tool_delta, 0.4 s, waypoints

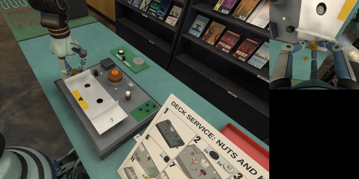R -219 386 430, 0 100 0, -89 0 -45, 28, tips 0 -24 147, 18 11 146, -19 11 147. Base. Camera 1295, 5 75 66, 100 -6 0

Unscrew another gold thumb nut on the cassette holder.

R499498490500500503503t500500500i503501500m498501500
